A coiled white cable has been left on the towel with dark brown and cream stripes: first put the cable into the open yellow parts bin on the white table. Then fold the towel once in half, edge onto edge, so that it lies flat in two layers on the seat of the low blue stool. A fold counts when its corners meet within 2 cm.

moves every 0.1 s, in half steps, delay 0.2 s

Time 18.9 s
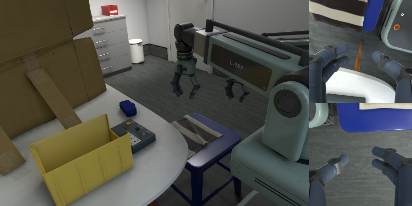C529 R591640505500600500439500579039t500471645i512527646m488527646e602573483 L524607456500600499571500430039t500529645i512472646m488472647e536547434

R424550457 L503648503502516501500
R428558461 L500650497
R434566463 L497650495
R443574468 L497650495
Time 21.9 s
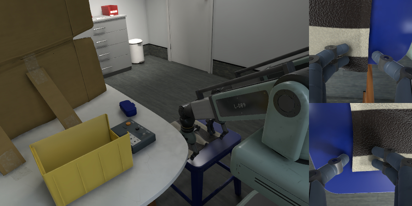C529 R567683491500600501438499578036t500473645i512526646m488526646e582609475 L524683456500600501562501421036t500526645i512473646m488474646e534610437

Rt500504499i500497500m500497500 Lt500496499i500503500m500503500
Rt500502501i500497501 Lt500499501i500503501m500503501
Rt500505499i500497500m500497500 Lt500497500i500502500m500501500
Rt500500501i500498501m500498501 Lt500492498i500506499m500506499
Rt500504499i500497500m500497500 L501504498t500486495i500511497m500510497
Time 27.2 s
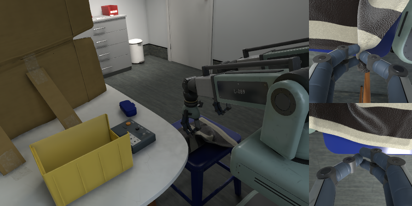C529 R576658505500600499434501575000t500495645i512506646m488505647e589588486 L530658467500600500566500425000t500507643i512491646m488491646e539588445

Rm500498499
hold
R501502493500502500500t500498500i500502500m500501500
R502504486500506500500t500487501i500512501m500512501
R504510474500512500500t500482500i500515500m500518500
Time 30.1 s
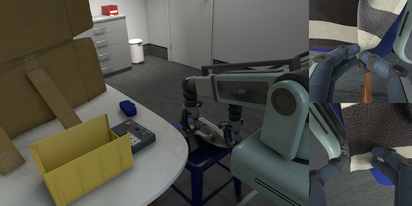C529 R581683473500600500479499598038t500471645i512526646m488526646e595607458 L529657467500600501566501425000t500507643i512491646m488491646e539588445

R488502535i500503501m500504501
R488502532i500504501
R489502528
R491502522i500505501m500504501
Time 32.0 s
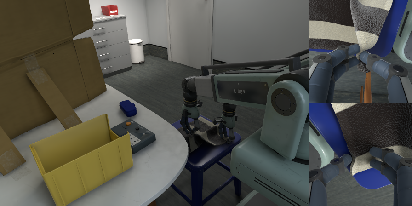C529 R577684482500600501479499598024t500480644i512520645m488521645e591608465 L529657467500600501566501425000t500507643i512491646m488491646e539588445

Rt500510497i500492498m500492498
Rt500508498i500493499m500493499
Rt500508498i500492499m500492499
R500500500i500494499
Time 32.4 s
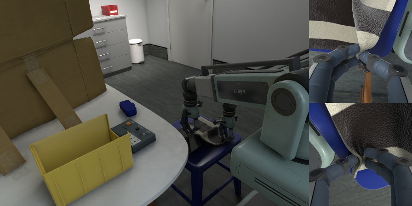C529 R577684482500600500479500598006t500490641i512512643m488512643e591609466 L529657467500600501566501425000t500507643i512491646m488491646e539588445

Rt500506499i500494499m500494499
Rt500507498i500493498m500493498
Ri500493498
Rt500508497i500492498m500493498
Rm500492498
Ri500492497
Rt500509497i500491497m500492497
Rm500492497
Rt500510496m500491497
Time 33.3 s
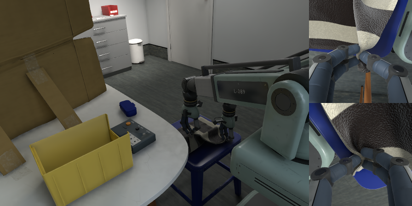C529 R578684482500600500479500598000t500492643i512508645m488508645e591608466 L529657467500600501566501425000t500507643i512491646m488491646e539588445

R500502500i500491496
Ri500490496m500490496
Rt500510495
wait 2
R500500500t500510496 L508504488500502500500
R501498498500498500500t500509497i500492497m500492497 L516508476
R503490500500496500500t500508497 L526516462498504499500
R504482498500494500500 L532520451498506499500
R511474496500490500500i500492497m500492497 L536526444498508499500
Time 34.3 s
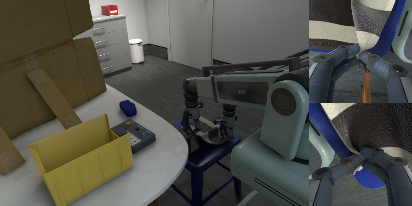C529 R578683481500600500478500598000t500493643i512508645m488509645e591608465 L531659464500600501565500424000t500507643i512491646m488491646e540589442

R517468496498488499500t500507497 L536528444500508500500
R524468494498484499500 L533528447500506500500
R527472494498482499500 L530528454
R528478493498480499500 L523524462
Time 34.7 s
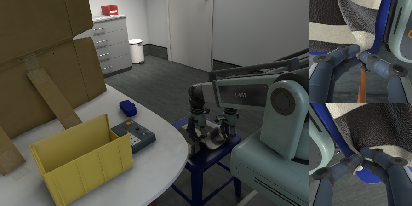C529 R580679481500600500472500596000t500492643i512508645m488508645e593604465 L537663455500600500562500421000t500507643i512491646m488491646e545592434

R527482494497478497500 L519522469
R527484494497476497500 L517520475
R527486494497474497500m500494498 L516520476
R529488494496474499500 L514522478
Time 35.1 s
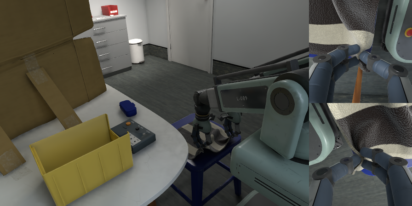C529 R584676480501600499461502592000t500492643i512508645m488508645e597601464 L540667450500600500561500421000t500507643i512491646m488491646e548595429

R531488492496474499500 L514522478
R534490492496474499500 L512520481
R534490492497476497500 L509518484
R531492492497478497500 L508514488
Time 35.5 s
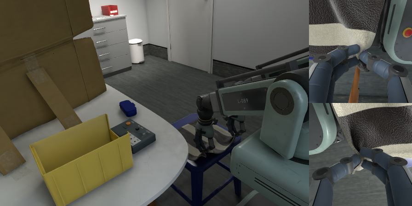C529 R589674479502600497448504586000t500492643i512507645m488507645e600600463 L543671447500600500561500421000t500507643i512491646m488491646e550597426

R524492494497484497500 L505508491
R517496496498488499500 L504504495
hold
R503498500
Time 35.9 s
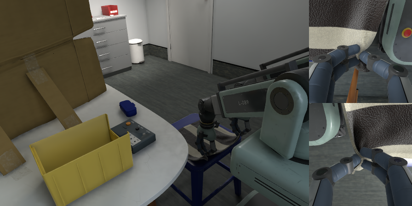C529 R593673478503600496440506580000t500492643i512507645m488507645e603599463 L544672445500600500561500421000t500507643i512491646m488491646e551599425

hold
hold
R495486506502502501500 L495486506500502500500
R491472513 L489474512500504500500
R482454527505504504500 L482456524500506500500
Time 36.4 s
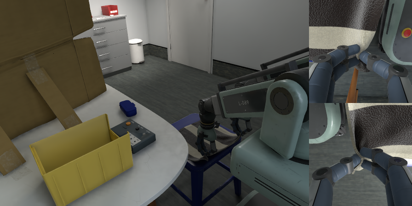C529 R594673478504600496439505579000t500492643i512507645m488507645e603598463 L544672445500600500561500421000t500507643i512491646m488491646e551599425

R474442538506506505500 L477444533500506500500
R465438549506506505500 L469440544499506502500
R457440558 L462442552
R452450567503502503500 L456452559
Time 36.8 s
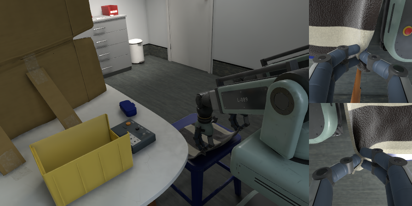C529 R590665483501600498441502581000t500492643i512507645m488507645e602592466 L540665449500600500559500419000t500507643i512491646m488491646e548593428

R446462573 L453462565500502500500
R445474577 L450476568
R443486580 L449486573
R443496580 L448496571
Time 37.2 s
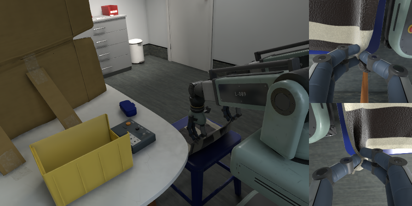C529 R582658494500600500442500581000t500492643i512507645m488507645e595588475 L533658459500600500558500418000t500507643i512491646m488492646e542588438

R443506580 L448504571
R443516580 L449514570
R444524579 L450524568
R446534573 L453536565
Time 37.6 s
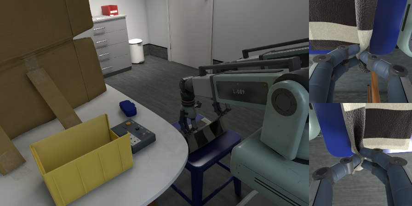C529 R573659507500600499442501581000t500492643i512507645m488507645e586589487 L525659470500600499558499418000t500507643i512491646m488492645e535589449

R450544568 L456546562
R456558562 L458558556
R460566558 L464568550
R465572549 L467574543
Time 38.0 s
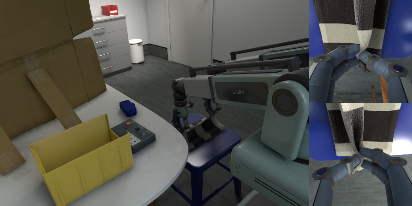C529 R565665518500600499442501581000t500492643i512507645m488507645e578595499 L518665481500600499558499418000t500507643i512491646m488492645e528596460

R470570540 L473572537
R478560531 L481560528
R484548521 L487546518
R491528513 L494526510
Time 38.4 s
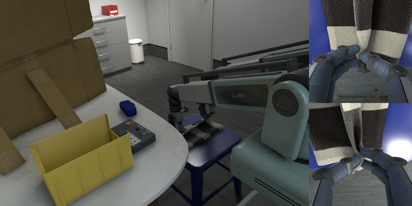C529 R560677525500600499442501581000t500492643i512507645m488507645e573606506 L513677487500600499558499418000t500507643i512491646m488492645e523606466

hold
hold
hold
hold
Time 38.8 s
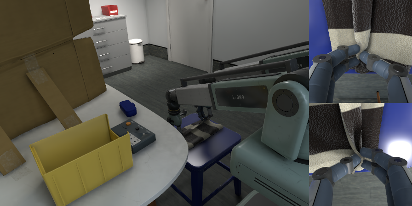C529 R558680527500600500442500581000t500492643i512507645m488507645e572609508 L512680488500600500558500418000t500507643i512491646m488492645e522609468

hold
R504486493 L504486495
R510472485 L508472488
R518452473 L517452478
R527436463 L522436469
R534428453 L530428460500498500500
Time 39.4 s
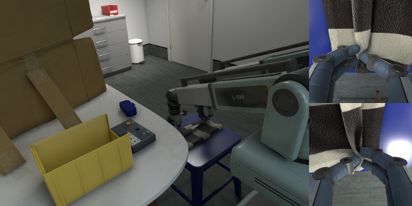C529 R559678525500600500442500581000t500492643i512507645m488507645e573606506 L513678487500600500558500418000t500507643i512491646m488492645e523606466

R539426447500502500500 L533426454
R544434438 L536432450
R548442433 L539440447
R551454427500500500500 L542452441
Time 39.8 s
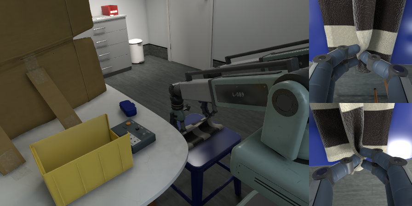C529 R565667518500600500442500582000t500492643i512507645m488507645e579596498 L518668481500600500558500419000t500507643i512491646m488492646e528596459

R555464423 L544464438
R557478420 L547478432
R559488418 L551488430
R557500420 L551500430
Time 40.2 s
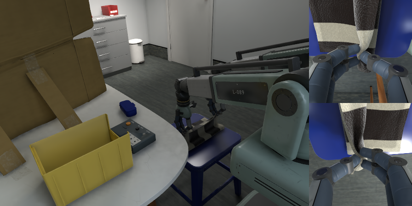C529 R573660507499600500442499582000t500492643i512507645m488507645e588590486 L524660472500600500558500419000t500507643i512491646m488492646e535590449

R552506426 L548506433
R543510439 L540510442
R531508456 L530508457
R512502484 L512502484
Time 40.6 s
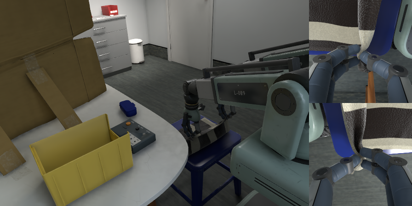C529 R582660494499600500442499582000t500492643i512507645m488507645e596590474 L532660461500600500558500419000t500507643i512491646m488492646e542590439

R495496509 L492496509
R474490536 L475490534
R462486555 L462486552
R450488568 L453488565
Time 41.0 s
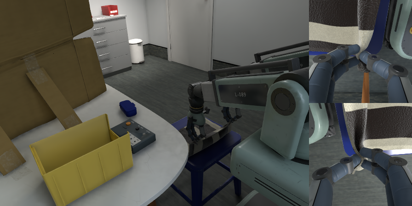C529 R584661492500600500442500582000t500492643i512507645m488507645e596590474 L534661459500600500558500419000t500507643i512491646m488492646e542590438

R448492574 L448492571
R444504576 L445504574
R445514574 L446516573
R448530571 L451530571
